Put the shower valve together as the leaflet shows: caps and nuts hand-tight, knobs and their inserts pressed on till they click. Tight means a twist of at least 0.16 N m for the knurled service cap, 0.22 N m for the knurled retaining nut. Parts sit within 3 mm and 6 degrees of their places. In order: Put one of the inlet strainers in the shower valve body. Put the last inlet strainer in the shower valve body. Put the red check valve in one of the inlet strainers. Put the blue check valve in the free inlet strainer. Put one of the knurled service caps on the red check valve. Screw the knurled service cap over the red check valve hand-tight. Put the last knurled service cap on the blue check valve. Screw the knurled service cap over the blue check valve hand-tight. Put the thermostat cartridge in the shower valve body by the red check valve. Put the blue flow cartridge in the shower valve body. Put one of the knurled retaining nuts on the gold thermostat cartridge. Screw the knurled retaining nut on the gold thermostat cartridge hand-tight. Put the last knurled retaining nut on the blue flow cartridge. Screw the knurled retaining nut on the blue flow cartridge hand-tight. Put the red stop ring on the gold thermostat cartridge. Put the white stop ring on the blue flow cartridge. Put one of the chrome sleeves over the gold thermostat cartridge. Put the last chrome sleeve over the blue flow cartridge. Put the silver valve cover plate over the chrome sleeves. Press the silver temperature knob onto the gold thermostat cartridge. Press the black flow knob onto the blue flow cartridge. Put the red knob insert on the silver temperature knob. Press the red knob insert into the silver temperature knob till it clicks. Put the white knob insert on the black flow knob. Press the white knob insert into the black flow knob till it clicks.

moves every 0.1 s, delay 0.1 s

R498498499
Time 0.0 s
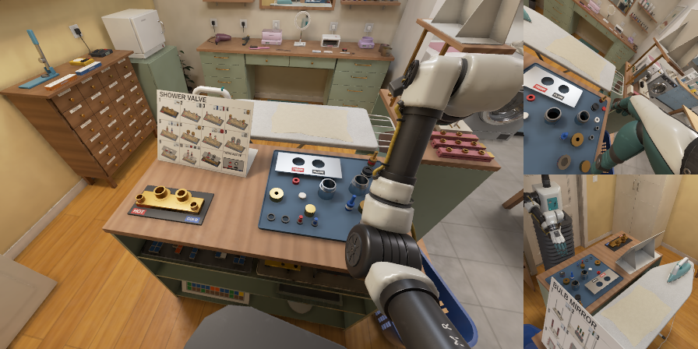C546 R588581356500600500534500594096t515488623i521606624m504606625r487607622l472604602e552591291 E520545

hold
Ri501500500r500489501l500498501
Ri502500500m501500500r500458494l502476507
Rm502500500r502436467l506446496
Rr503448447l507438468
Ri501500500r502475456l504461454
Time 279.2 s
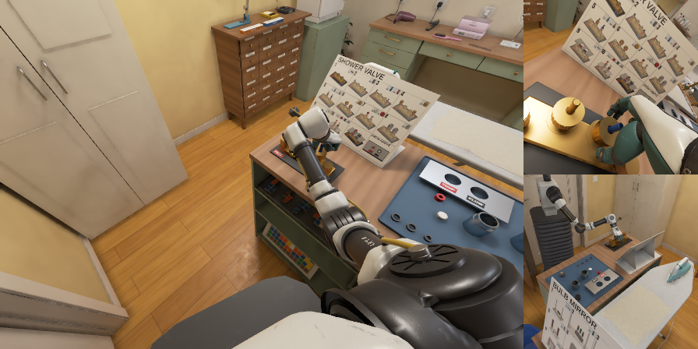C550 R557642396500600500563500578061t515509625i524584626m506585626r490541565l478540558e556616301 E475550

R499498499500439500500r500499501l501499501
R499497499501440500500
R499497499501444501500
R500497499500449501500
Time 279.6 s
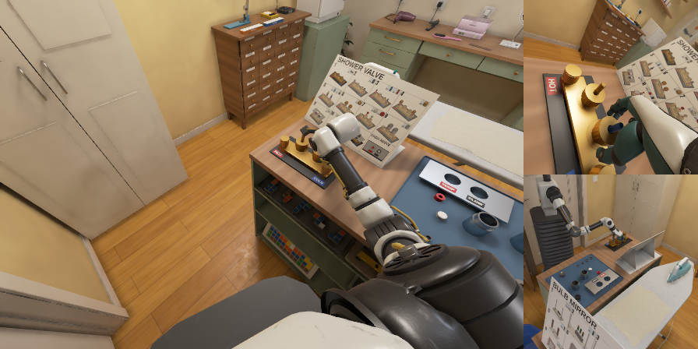C550 R556642396501600500487500599061t515509625i524584626m506585626r490540566l479539559e578610296 E475550

R500498500500452501500
R500498500500453501500
R501498501500455501500
R501497501500455501500
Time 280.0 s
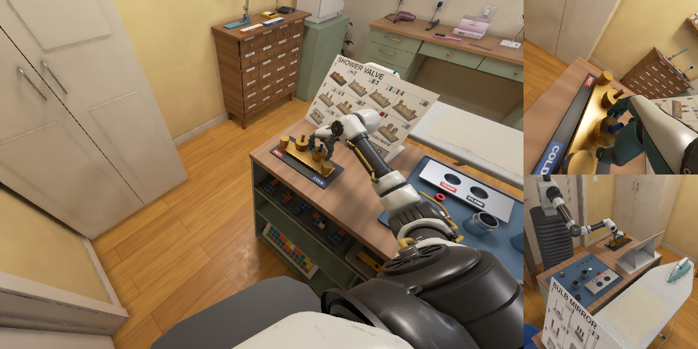C550 R556642396501600501430500572061t515509625i524584626m506585626r490540566l479539559e584601301 E475550

R500497500499454501500
R498497499500458501500t500508500i500492500m500491500
R497497499500473501500t500511500i500489500m500488500
R498498498500489500500t500511500i500488500m500488500
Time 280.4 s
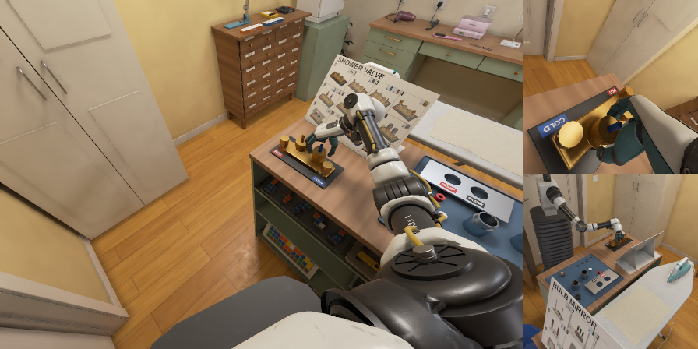C550 R556642396500600501404499527049t515514625i524578626m506578626r490540566l479539559e574596313 E475550

R500498498500497500500t500498500i500494500m500494500
Rt500507499i499496499m500497499r500500499
R501498498500499500500t501520497i499491498m500491497r500500497l500500498
R501498498500504499500t502532492i498485496m500486494
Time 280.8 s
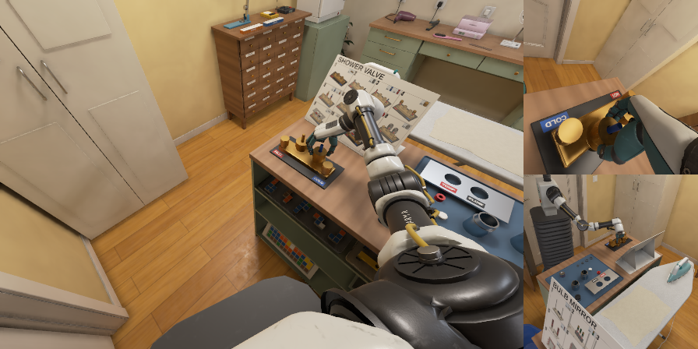C550 R556642397499600501403499524045t515515625i524576626m506575626r490540565l479539559e573595314 E475550

R501498498500521499500t502531492m500485495r500500497l501500497
R501498498500537499500t503533491i498482496m500483494r500500497
R500498498500546500500t503532491m500483495r500500497l501501498
R500498498501547501500i498481496r500500497l500500498
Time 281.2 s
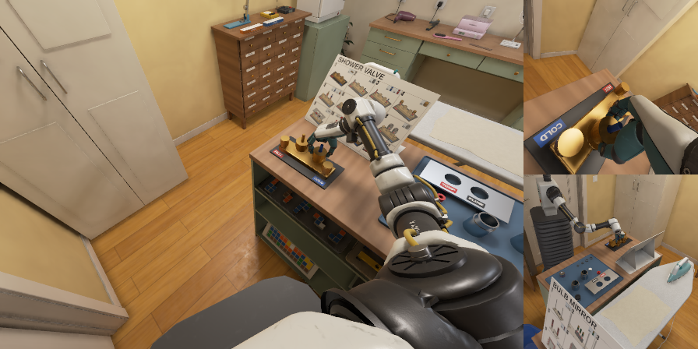C550 R557642396501600500420501560043t515517624i525575625m506575625r490540562l479539556e582600304 E475550

R499498498501546501500r500500497l500500498
R499498498500547500500
R498498499500549500500r500501497l500501498
R498498499500552500500
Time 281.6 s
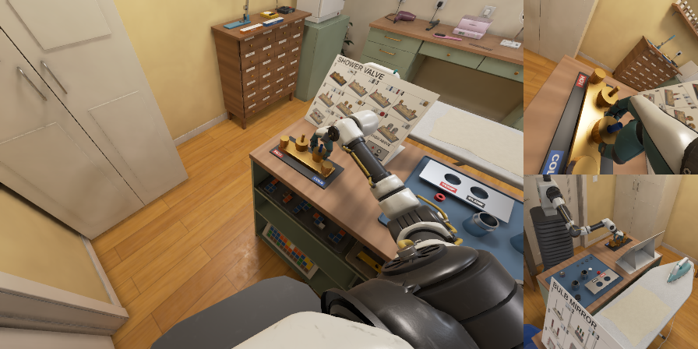C550 R556642396500600500471500596043t514517624i525575625m506575626r490540559l479540554e582607296 E475550

R499498499500557500500
R499498499500560500500t505532491r499501499l500501498
R498498499500562499500
R498498499499563499500
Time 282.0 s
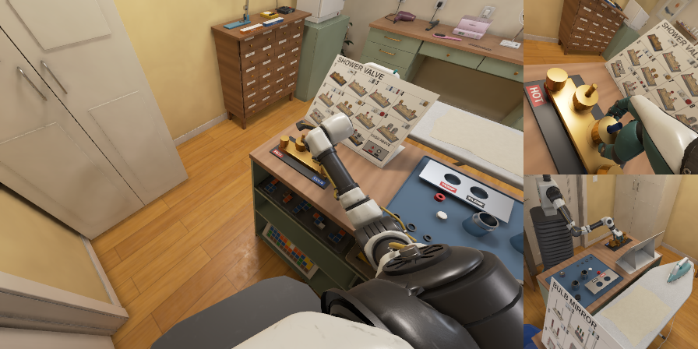C550 R557642396499600501556500583043t514517624i525574625m506574625r490541557l478541551e562616298 E475550

R498498500499563499500r500502499
R498498500499562500500
R498498500500558499500
R498498500500554499500
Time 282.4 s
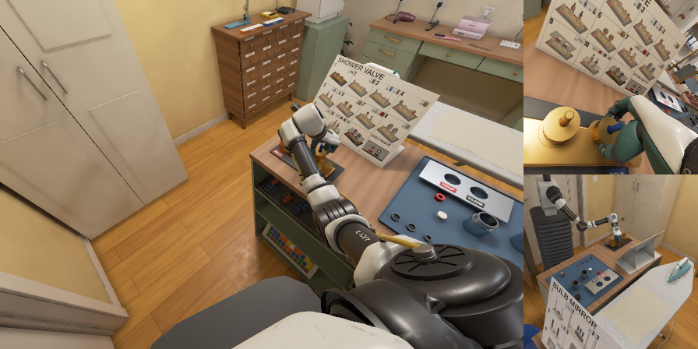C550 R557642397500600501599500516043t513516624i525574625m506574625r490543556l478541551e541610311 E475550

R498498500499546500500
R498498500499539500500t508533491i497483496
R498498500500535500500
R498498500500527500500
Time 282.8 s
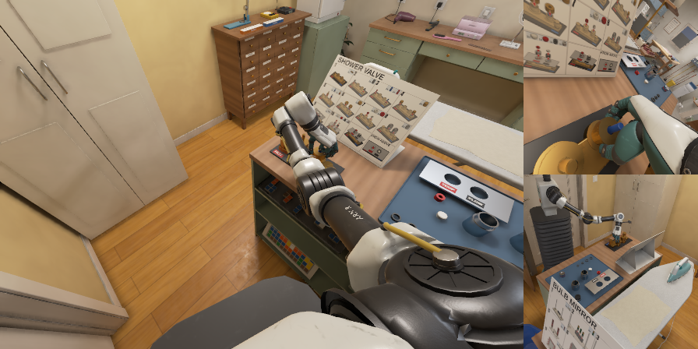C550 R557642397500600500595500469043t513516624i525574625m506574625r490543556l478541551e533595323 E475550

R498497500500514500500
hold
hold
R499498500501500501500
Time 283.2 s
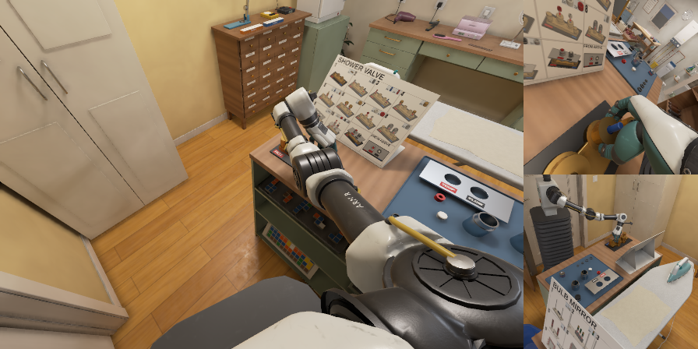C550 R557642396501600500590500457043t514516624i525574625m506574625r490543556l478541551e531589327 E475550

hold
hold
Rt506525494i497487497m500488496
R499498501500499500500t502509499i499495499m500496499
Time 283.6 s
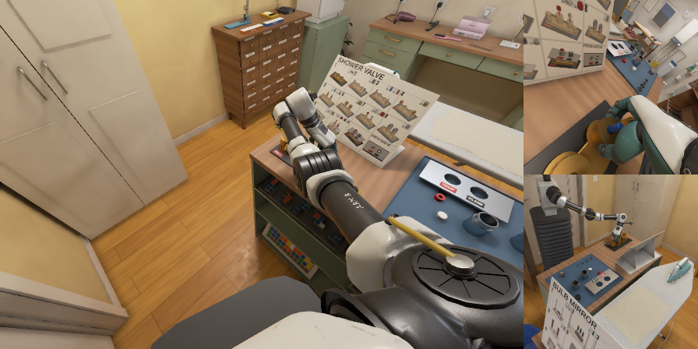C550 R557642396500600501590500457043t514516624i525574625m506574625r490543556l478541551e532590326 E475550

Rt500499500i500501500m500501500
R498498501500496500500t500497500i501503500m500503500
R499498501500486500500t500495500i500505500m500505500
R499498499500474500500t501491500i500510500m501510500r500500503l500500503
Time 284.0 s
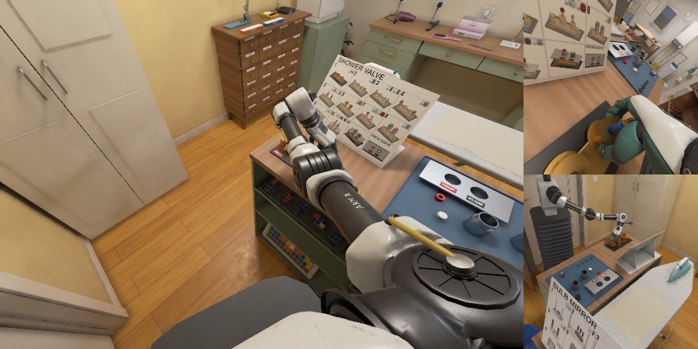C550 R557642397500600500593500464050t514513624i525578626m505579626r490543556l478541551e532592325 E475550

R499498497500467500500t501494500i499508500m501509499r500499504l500499503
R499497497501461500500t501498500i499504500m501505500r500498507l501498506
R499497498501452500500m500500499l500499504
R500498498500445500500m500498500r500500503l500500503
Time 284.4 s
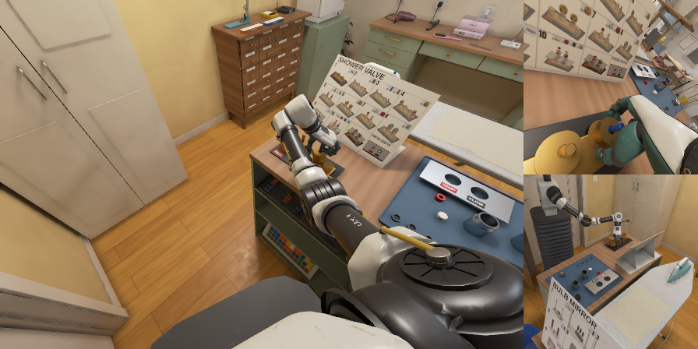C550 R557642397500600501599500516062t515508624i524585626m506586625r490541563l479540556e539608313 E475550

R500498498500441500500t500501500r500500502l500500502
R500498499500439500500r500500502
R499498499501439500500
R499498499501439500500l500500501
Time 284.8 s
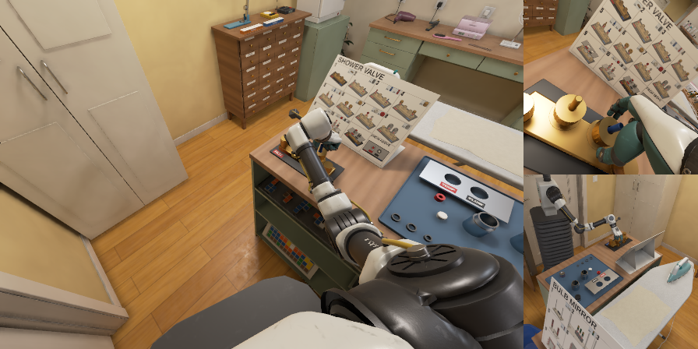C550 R557642397500600500557500582061t515509624i524585626m506585625r490541565l478540558e558616300 E475550

R499498499501438500500r500499501
R500497499500440501500
R500497499500445501500l501500501
R500497499500450501500
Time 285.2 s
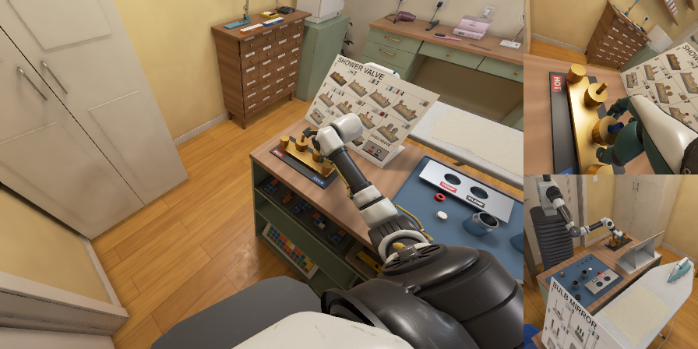C550 R556642396501600500480500598061t515509624i524585626m506585625r490540566l478540559e579609296 E475550

R500498500500453501500
R500497501500454501500
R500497501500455501500
R500497500500455501500
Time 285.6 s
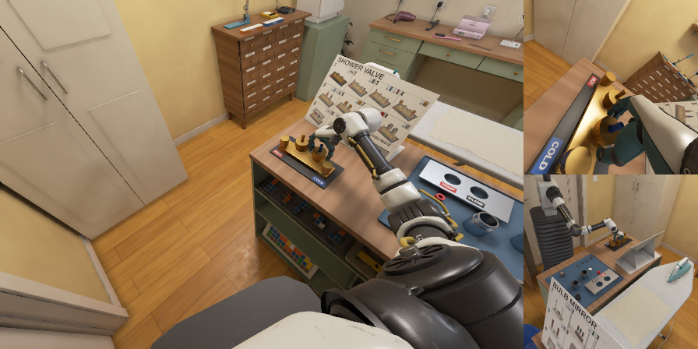C550 R557642396501600500426501568061t515509624i524585626m506585625r490540566l479540560e583601302 E475550

R499497500500454501500t500501500i500499500m500499500
R498497499500464501500t500512500i500488500m500488500
R498497498500480501500
R499498498500493500500t500511500i500488500m500488500
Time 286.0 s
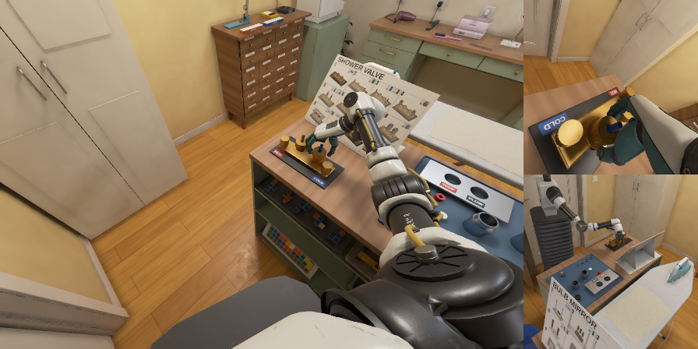C550 R556642396500600501403499526046t515515625i524577626m506577625r490540566l479540560e574595313 E475550

Rt500500499i500499500m500500499
R500498498500499499500t501513498i499494499m500495498r500500499l500500499
Rt502525494i498488497m500490496r500500497l500500497
R500498498500510500500t503532492i498483496m500485496
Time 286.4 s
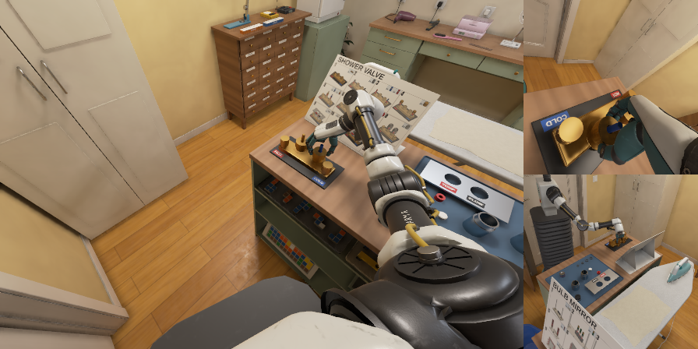C550 R556642397500600501403500524044t515517624i524576626m506576625r490540565l479540558e573595314 E475550

R500498498500528500500r500500497
R500498498500542500500t503532492i499482496m499484496r500500497l501501498
R500498498500547500500l501501498
R499498498501546501500r500500497l501501498
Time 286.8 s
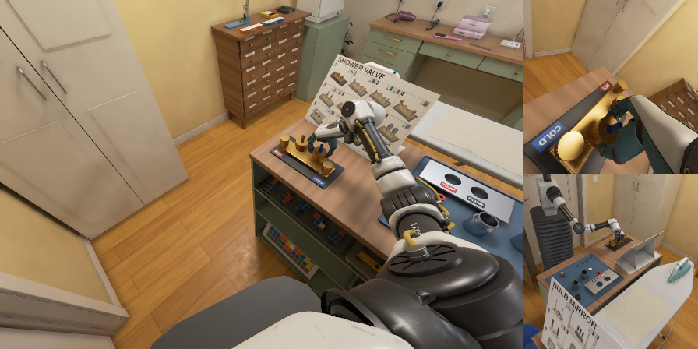C550 R557642397500600500424500565043t514517624i525576626m506575625r490540561l479540555e583600303 E475550

R499498498501546500500r500500497l500500498
R498498498500547500500
R498498498500549500500r500501497l500500498
R498498499500553500500
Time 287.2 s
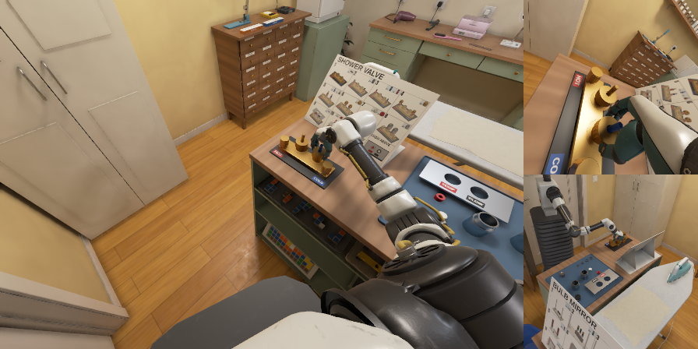C550 R556642396500600500477500597043t514517624i525575626m506575625r490540558l479541553e581608296 E475550

R498498499500559500500
R498498499500562500500t505532491r499501499l500501499
R498498500500562499500
R498498500500562499500
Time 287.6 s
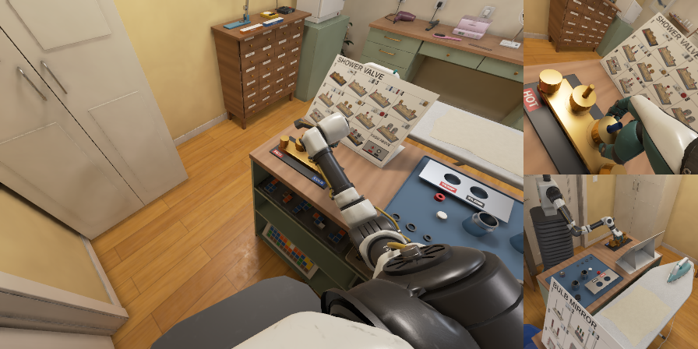C550 R557642396499600500554500584043t514517624i525575625m505574625r490541557l478541552e559616299 E475550

R498498500500562499500i497483496r500502499l500500499
R498498500500561500500
R498498501499558500500
R498498501499551500500
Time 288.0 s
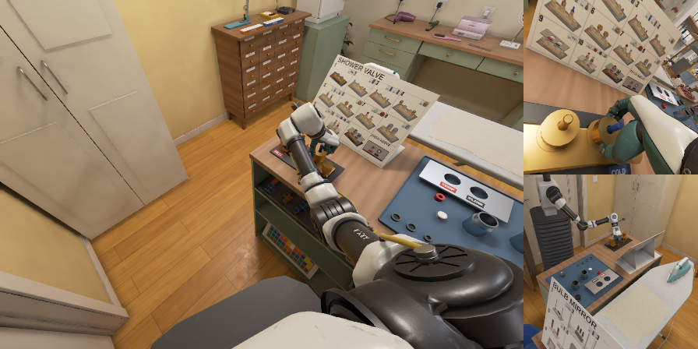C550 R557642397499600501598501518043t512517624i524575625m505574625r490543556l478542551e540609312 E475550

R498498500499543499500t507532491
R499498501500536500500
R499498501500533500500
R499498500500523500500t509532491m501485495
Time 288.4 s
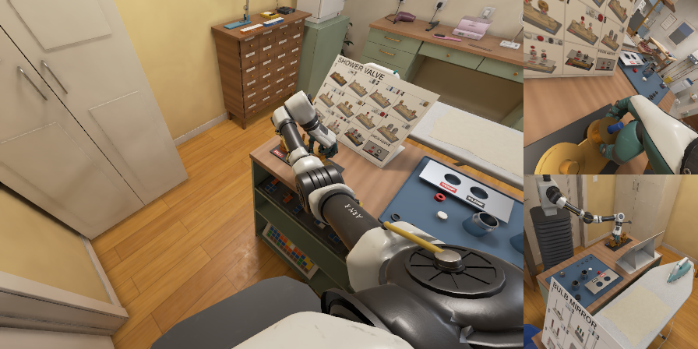C550 R557642397500600501594500466043t512517624i524575625m505575625r490543556l478542551e533593324 E475550

hold
hold
hold
Rt505520496i498489498m500491497
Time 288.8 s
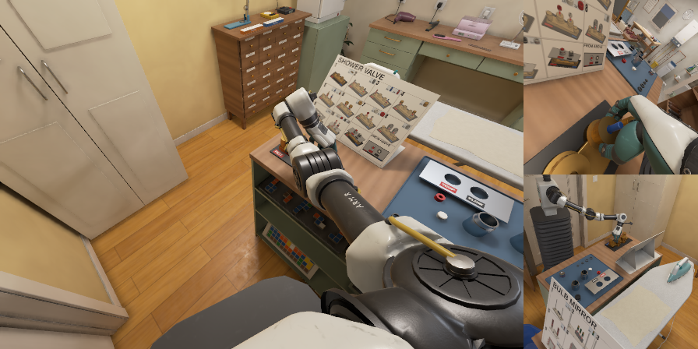C550 R557642396500600500590500457043t514517624i524575625m505575625r490543556l478542551e532589327 E475550

Rt500504500i500498500m500498500
R499498501500499500500t500498500i500502500m500502500
R499498501500496500500t500496500i500504500m500504500
R499498500500486500500t501493500i500508500m500507500r500499501l500499501
R499498499500474500500t502492500i500509500m501510500r500499502
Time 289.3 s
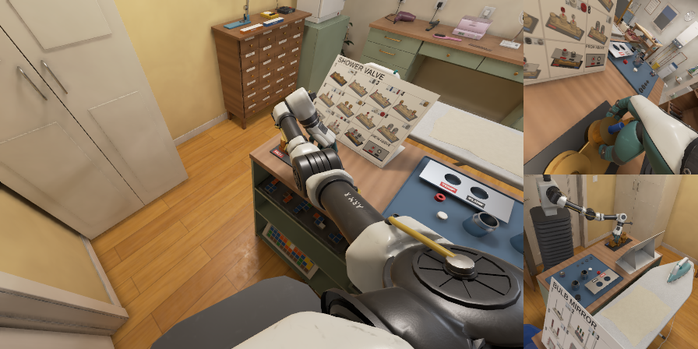C550 R557642397500600500593500464052t513513624i524580626m505579625r490543556l478541551e532592325 E475550

R499498496500467500500t502495500i500505500m501507500r500498506l501498505
R499497497501460500500t501499500m501502500r500499504l501499504
R500498498501452500500t501501500
R500498498500445500500r500498503l500500502
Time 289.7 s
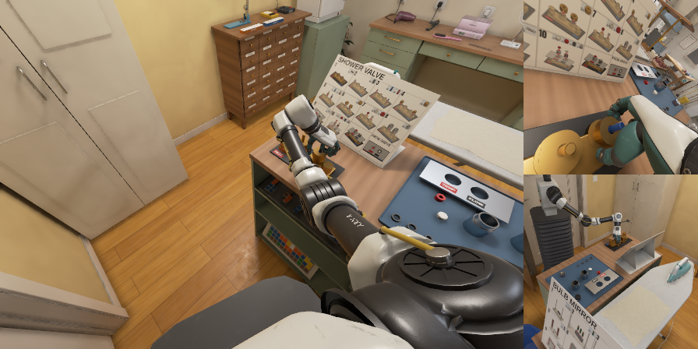C550 R557642396500600501599500517062t515508624i524585626m506585625r490541561l478540555e540608312 E475550

R500498498500442500500r500498503
R500498499501440500500i499500500r500499503l500500502
R500498499501439500500r500500502
R499497499501439500500l500500502
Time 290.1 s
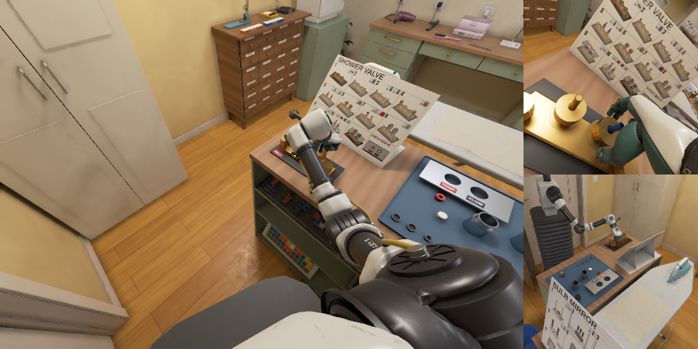C550 R557643396500600500556500583061t515509624i524585626m506585625r490539564l478540557e558617299 E475550

R499497499500439500500r500501502
R499497499500442501500
R499498499500446501500l501500501
R499497500501450501500
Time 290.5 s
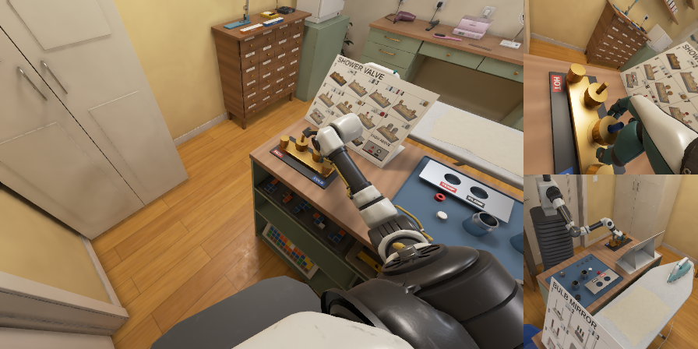C550 R556642396501600500480500598061t515509624i523585625m506585625r490540566l478539559e579609296 E475550

R500498500500453501500
R501497500500454501500
R501497500500455501500
R500497501500454501500
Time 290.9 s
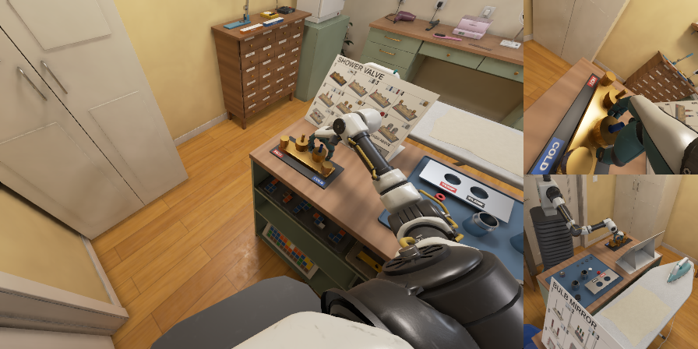C550 R557643396501600501426500567061t515509624i523585625m506585625r490540566l479539559e583601302 E475550

R499497500500454501500t500501500i500499500m500499500
R498497499500463501500t500512500i500488500m500488500
R498497499500480500500
R499498498500493500500t500511500i500488500m500488500
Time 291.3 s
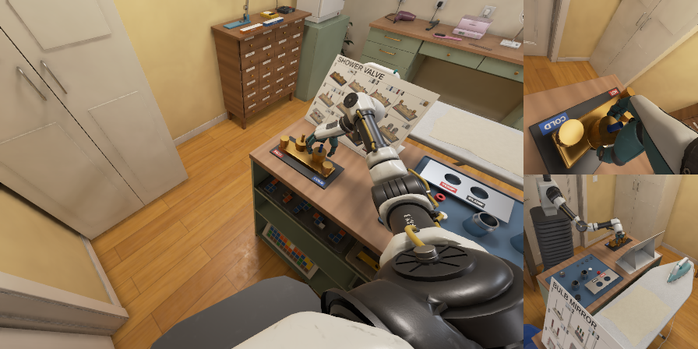C550 R556642396500600501403500526046t515516625i523577626m506576626r490540566l479539559e574595313 E475550

Rt500499500i500499500m500499500
R501498498500499500500t500513498i500494499m500495498r500500498l500500499
R500498498t502525494i499488497m500490496r500500497l500500497
R500498498500510499500t502532491i499483496m500485494
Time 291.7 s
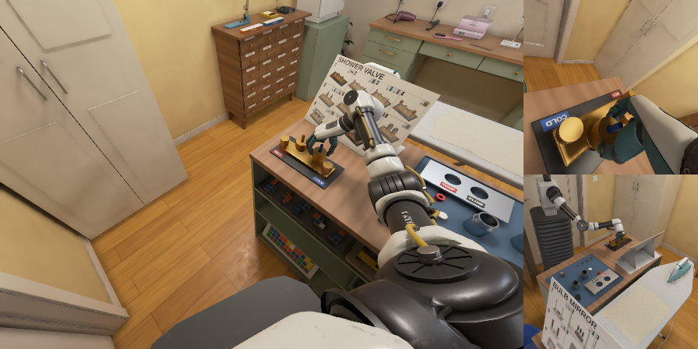C550 R556642397500600501403499524044t515517624i524577626m506575625r490540565l479539558e573595314 E475550

R500498498500528499500m500485495r500500497
R500498498500542500500t503532491i498482496m500484495r500500497l501501498
R500498498500547501500l501501498
R499498498500546501500r500500497l501501498
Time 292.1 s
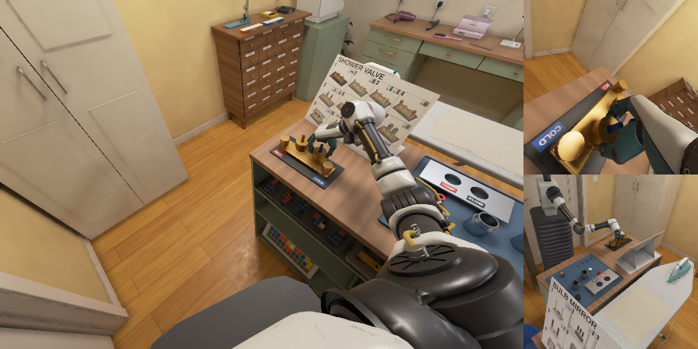C550 R556642397500600500430500571043t514518624i524576625m507575625r490540561l479540555e583600303 E475550

R499498498500546500500t505531491m499483495l500500498
R499498498501547500500r500501497l500500498
R498498498501550500500
R498498499500554500500r500501498l500501498
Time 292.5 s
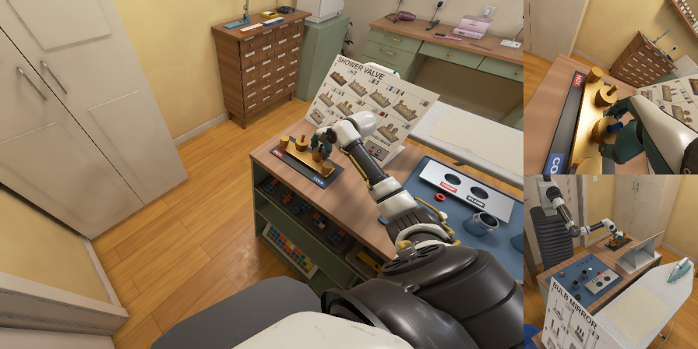C550 R556642396500600500478499597043t514518624i524576625m506575625r490541558l479540553e581608295 E475550

R498498499500558500500
R498498499500561500500r499501498
R498498499500562499500
R498498500499563499500
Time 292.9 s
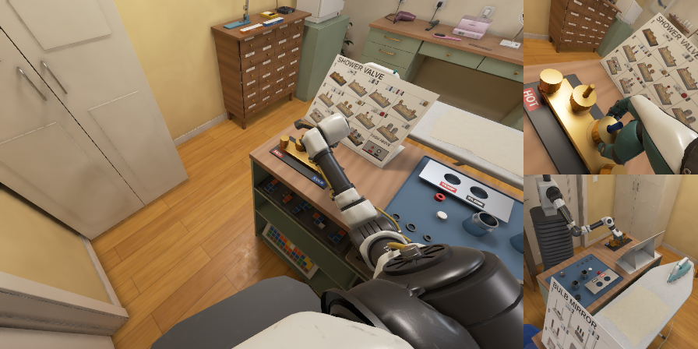C550 R557642396499600501554500584043t515517624i524576625m506574625r490542556l478541551e559617299 E475550

R498498500499562499500
R498498500499561500500
R498498500500559500500
R498498500500551499500
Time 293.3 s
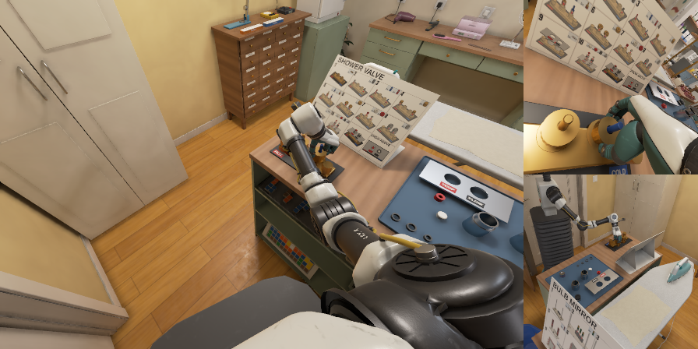C550 R557643396499600501598501518043t514517624i524575625m506574625r490542556l478541551e540609312 E475550

R498498500499543499500
R498498501499536500500t507533491m500485495r500501499
R499498501500532501500
R499497500500522500500
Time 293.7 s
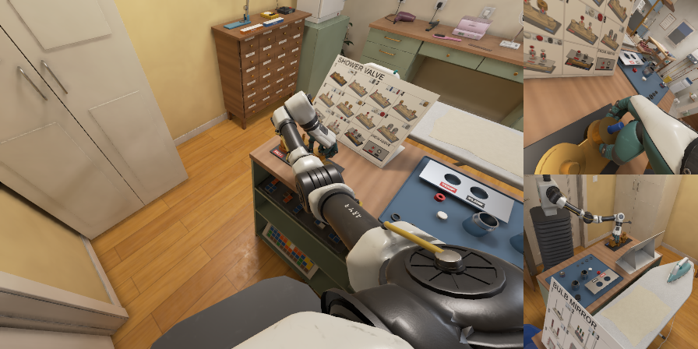C550 R557643397500600501594500466043t513517624i524575625m506575625r490542556l478541551e533593324 E475550

R499497500500511500500
hold
Rt508533491r500501500
hold
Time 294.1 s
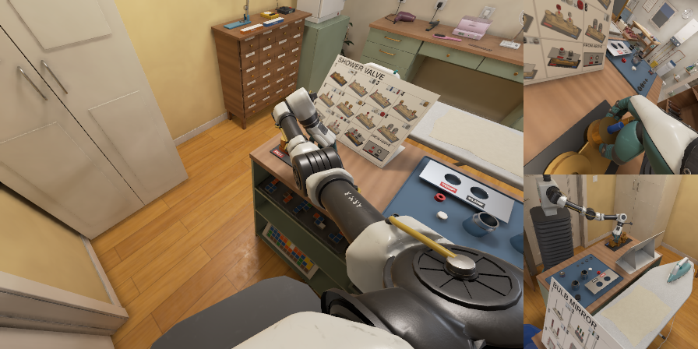C550 R557643396500600500590500457043t513517624i524575625m506574625r490543556l478541551e531589327 E475550

Rt505520496i499490498m500490497
R499498501500499500500t500504500i500498500m500498500r500499500
R499498501500498500500t499498500i500502500m500502500
Rt500496500i500504500m500504500
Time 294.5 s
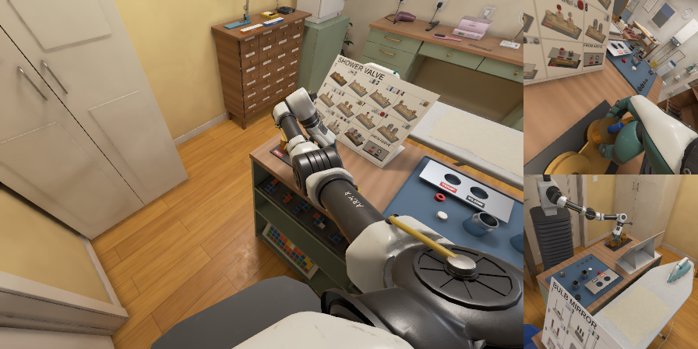C550 R557643397500600500591500458047t512515624i524577625m506577626r490542556l478541551e531589327 E475550

R499498500501494500500t501492500i500508500m500507500r500500501l500499501
R499498499500483500500t502491500i500509500m500509500r500500503l500499504
R499498497500472500500t502495500i500505500r500499503l500499503
R499497497500466500500t502499500m501503500r500498506l501499506
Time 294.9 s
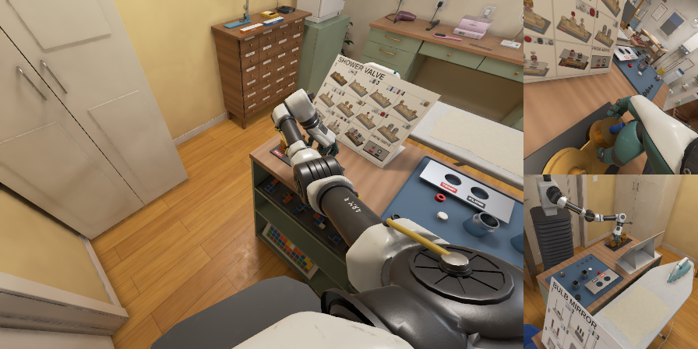C550 R557643397500600500597500476063t514507624i524585625m506585625r490542559l478540554e534597321 E475550

R500497497500459500500t501502500m501500500r500500504
R500498499500451500500m500499500r500500504
R500499498501444500500m500499500r500500502l500500502
R500498498501441500500r500500502
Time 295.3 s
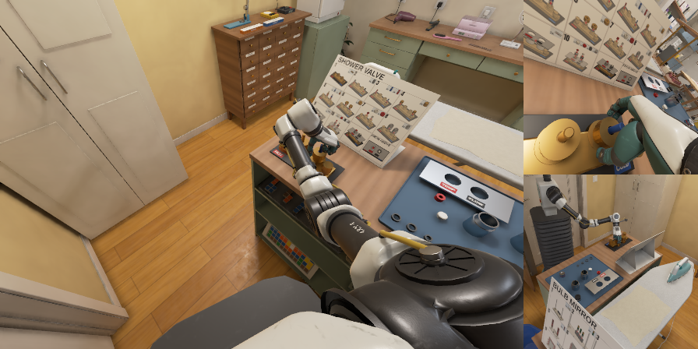C550 R557643397500600500592500539061t515509624i524585625m506585625r490541564l479540559e544612308 E475550

R500497498501439500500r500500502
R499497499500439500500r500500502
R499498499500439500500
R499498499501439500500r500499501
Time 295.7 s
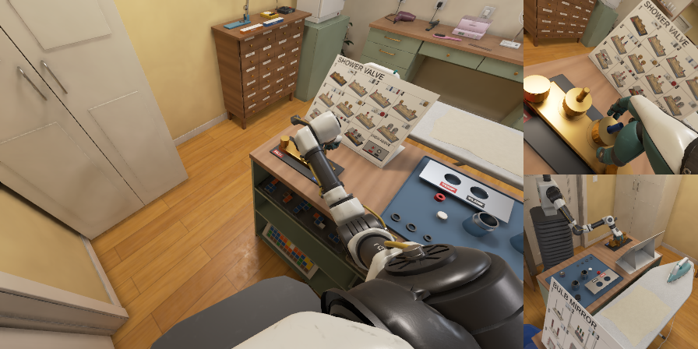C550 R557643397501600500534500594061t515509624i524585625m506585625r490541566l479540559e565616297 E475550

R499498499501442501500
R500497500500447501500
R500497500500451501500
R500497500500453501500
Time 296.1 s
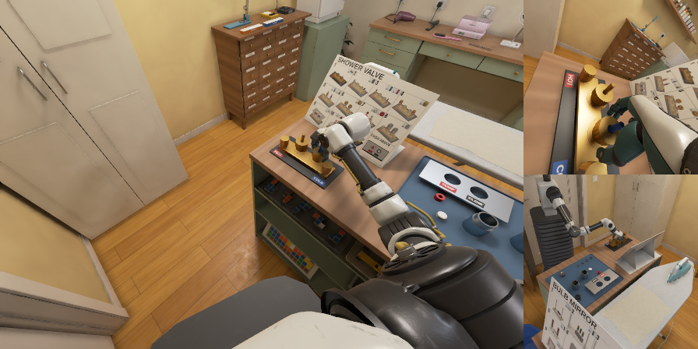C550 R556643396501600500461500592061t515509624i524585625m506585625r490540566l479540559e582606297 E475550

R500498500500455501500
R500497501500455501500
R500497500500455501500
R499497500500454501500t500504500i500496500m500496500
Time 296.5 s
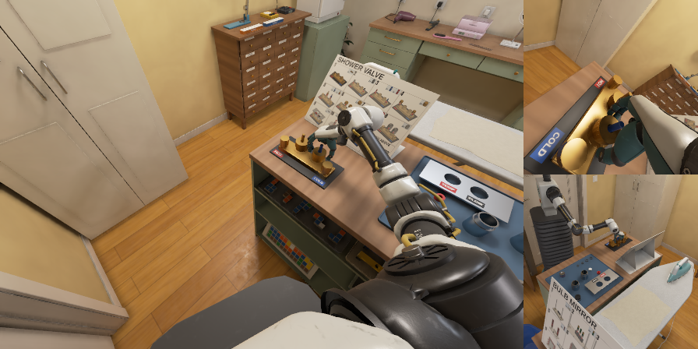C550 R557643397501600501415500553061t515509624i524585625m506585625r490540566l479540559e580599306 E475550

R498497499500467501500t500512500i500488500m500488500
R498497499500483501500t500512500i500488500m500488500
R500498498500494500500t500511500i500488500m500489500
Rt500507499i499497499m500498499r500500499
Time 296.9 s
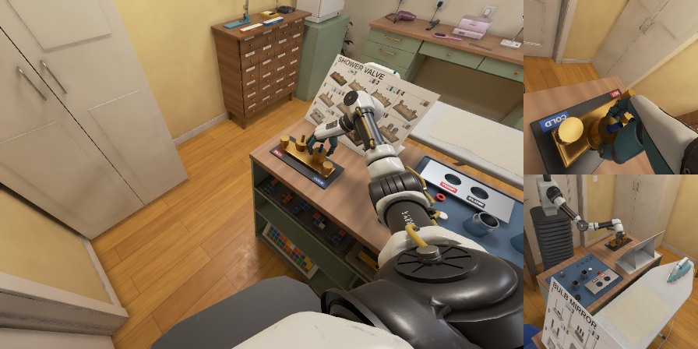C550 R556642397499600501403499524045t515516625i524576626m506575626r490540566l479540559e574595314 E475550

Rt501519496i498492498m500493497r500500497l500500498
R500498498t503531492i498487497m499488495
R500498498500514499500i498485497m499486495r500500497l501500497
R500498498500531499500t503531491i498481496m500483495r500500497
